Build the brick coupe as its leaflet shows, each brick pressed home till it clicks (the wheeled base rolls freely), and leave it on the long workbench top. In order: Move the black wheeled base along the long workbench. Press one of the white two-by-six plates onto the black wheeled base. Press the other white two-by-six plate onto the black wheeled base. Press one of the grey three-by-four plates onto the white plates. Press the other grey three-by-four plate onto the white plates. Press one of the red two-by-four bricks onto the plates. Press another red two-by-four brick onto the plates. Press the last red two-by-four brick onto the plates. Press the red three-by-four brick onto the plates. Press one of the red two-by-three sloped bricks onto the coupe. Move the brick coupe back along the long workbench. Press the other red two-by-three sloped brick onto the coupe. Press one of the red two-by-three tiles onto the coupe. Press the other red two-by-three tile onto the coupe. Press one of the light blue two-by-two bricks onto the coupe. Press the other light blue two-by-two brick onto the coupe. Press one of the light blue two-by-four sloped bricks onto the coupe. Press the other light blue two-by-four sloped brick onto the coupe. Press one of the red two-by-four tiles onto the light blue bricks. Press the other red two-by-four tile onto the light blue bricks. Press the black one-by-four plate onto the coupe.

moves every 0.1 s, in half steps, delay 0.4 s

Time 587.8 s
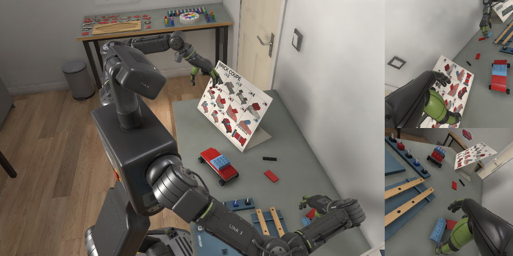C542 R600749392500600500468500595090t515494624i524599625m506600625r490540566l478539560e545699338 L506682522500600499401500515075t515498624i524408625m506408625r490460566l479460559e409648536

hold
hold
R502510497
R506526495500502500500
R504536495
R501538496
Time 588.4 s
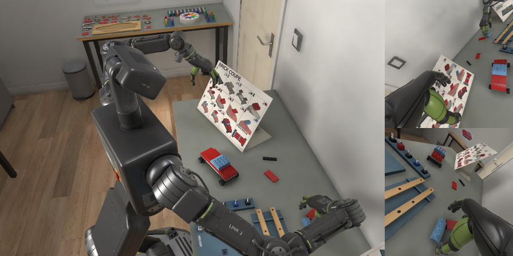C542 R600749392500600500468500595090t515494624i524599625m506600625r490540566l478539560e545699338 L506682522499600500401499515075t515498624i524408625m506408625r490460566l479460559e409648536

R500532497
R498524499
R498512499
hold
hold
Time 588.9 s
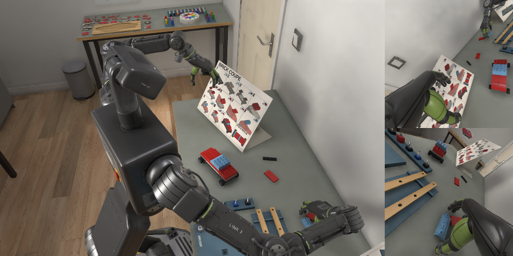C542 R601757391500600500469500595090t515494624i524599625m506600625r490540566l478539560e545701340 L506682522499600500401500515075t515498624i524408625m506408625r490460566l479460559e409648536

Rt500506500i500494500m500495500
hold
Rt500506500i500495500m500495500
Rt500506500i500494500m500495500
Rt500506500i500494500m500495500
Rt500506500i500495500m500495500
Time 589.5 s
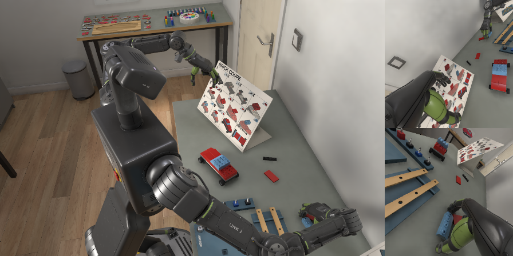C542 R601760391500600500469500595083t515498624i524595625m506597625r490540566l478539560e545702341 L506682522499600500401500515075t515498624i524408625m506408625r490460566l479460559e409648536

Rt500506500i500495500m500495500
Rt500505500i500494500m500495500
Rt500505500i500495500m500495500
Rt500500501i500500501m500495500
Ri500501500m500495500
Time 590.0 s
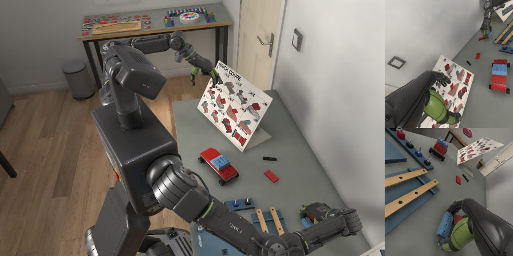C542 R601760391500600500469500595066t515507624i524587625m506589625r490540566l478539560e545702341 L506682522499600500401500515075t515498624i524408625m506408625r490460566l479460559e409648536

Rt501510500i500495500m500497500
Rt502530496i499486499m500489498r500500498l501500498
Rt503545488i498478497m500481495r500500497
Rt504548485i498475495m500478493r500500497l501500497
R497494500i498474495m500476493r500500497
R493476502500504500500t504547485r500500497l501500498
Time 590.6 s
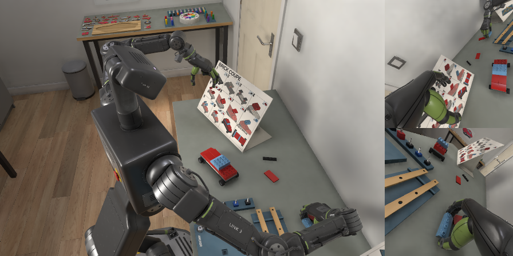C542 R601760391500600500469500595061t515508625i524584626m506583626r490540566l478539560e545702341 L506682522499600500401500515075t515498624i524408625m506408625r490460566l479460559e409648536

R486458509500508500500r500500497l500500498
R467448527500516500500r500500497l500500498
R446446545500526500500
R432446554503532500500r500501497l500501498e472498451
R427446557503532500500
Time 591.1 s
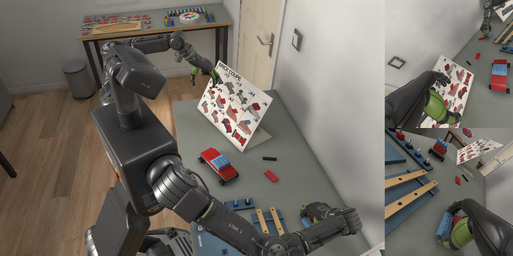C542 R601758392500600500470500595057t515511625i524583625m507583625r490540562l479539556e544702340 L506682523499600500401499515075t515498624i524408625m506408625r490460566l479460559e409648536

R427448560502532501500
R428454561502534501500r500501499l500501498
R424456563502534501500
R422454564502534501500
R423456562502534501500t505547484r499501499l500501500
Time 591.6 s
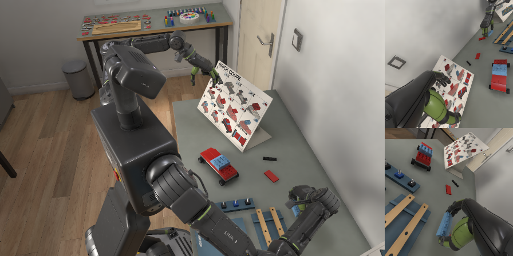C542 R587743404501600500493500600057t515511625i524583625m507583625r490540558l478540553e538701328 L506682522500600500401500515075t515498624i524408625m506408625r490460566l479460559e408648536

R424456560502532501500
R427456560500532500500
R430454560500534500500
R428456561500534500500
R426460562500532500500
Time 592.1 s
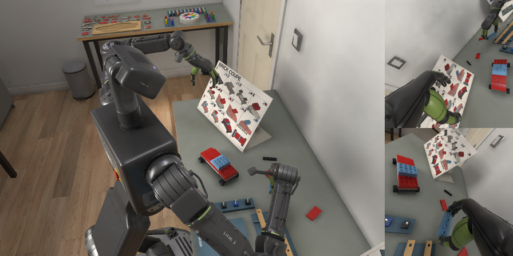C542 R566731421501600500525499597057t515511625i524583625m507583625r490542556l478541551e536704329 L506682523499600500401499515075t515498624i524408625m506408625r490460566l479460559e409648536

R422468564500532500500
R421480568500534500500
R426508564500534500500
R435536553499532502500
R453564532500530500500
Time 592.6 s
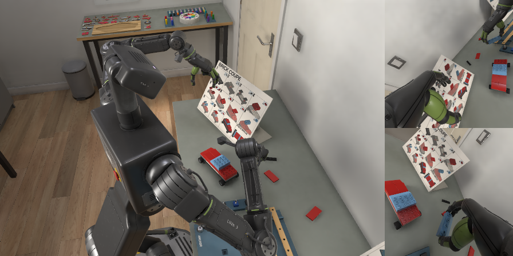C542 R546720438501600500554499584057t515511624i524583625m507583625r490542556l478542551e540712353 L506682523499600500401499515075t515498624i524408625m506408625r490460566l479460559e409648536

R474578515500528500500
R486570505500520500500
R496550499500510500500
R500526497500504500500
hold
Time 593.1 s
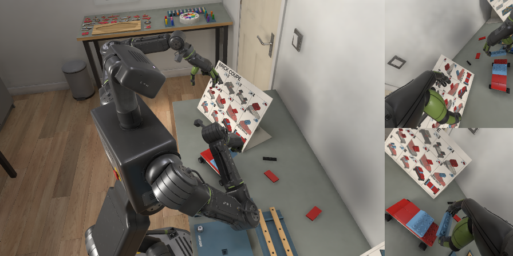C542 R528726454501600500577499563057t515511624i524583625m507583625r490542556l478542551e532719378 L505683523500600500401500515075t515498624i524408625m506408625r490460566l479460559e409648536

hold
R498498499
R500498497501500498500
R500498497
hold
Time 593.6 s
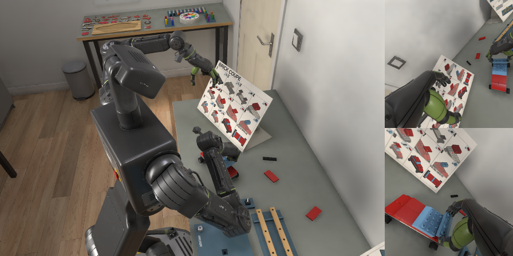C542 R527738455501600499583500555057t515511624i524583625m507583625r490542556l478542551e527724376 L506682523500600500401500515075t515498624i524408625m506408625r490460566l479460559e409648536

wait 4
R501498496
hold
hold
hold
R502504491500502500500t506547485m498476494r500501500
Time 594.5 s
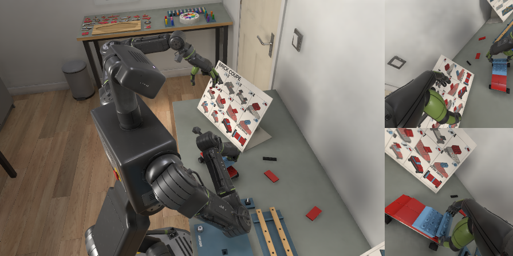C542 R527738455502600499583499555057t515511624i524583625m507583625r490542556l478542551e527724376 L506682523500600500401500515075t515498624i524408625m506408625r490460566l479460559e409648536

R504510485
R503516490
R499518494
R500518497
R500514497
R500506497
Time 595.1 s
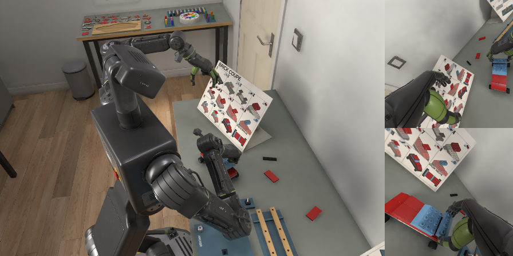C542 R527739453502600499584499554057t517511624i524583625m505583625r490543556l478542551e527724374 L506682523500600500401500515075t515498624i524408625m506408625r490460566l479460559e409648536

Rt502548485m500478494
hold
hold
hold
R498500499502498501500
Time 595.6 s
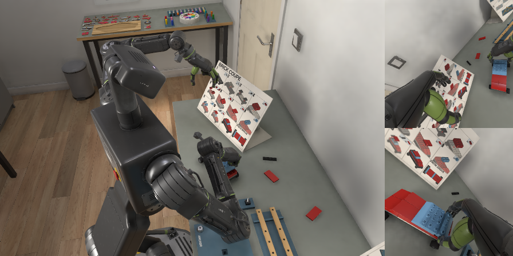C542 R527743453502600499584499554057t518511625i524583625m505583625r490543556l478542551e525725371 L506682523500600500401500515075t515498624i524408625m506408625r490460566l479460559e409648536

R500500500504494505500
R500500500504492505500t502547485
R499500502
R499502502
R499502502502500501500
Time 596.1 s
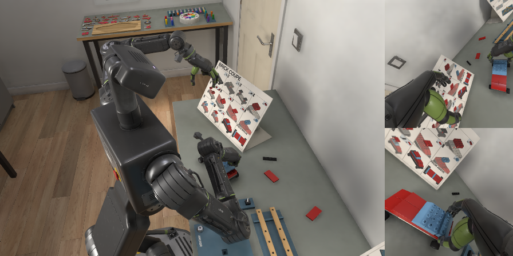C542 R527744453501600500583500555057t517511624i524583625m505583625r490543556l478542551e525725371 L506682523500600500401500515075t515498624i524408625m506408625r490460566l479460559e409648536

R497502500
R497502498
R497506498
R497510498
R498514496
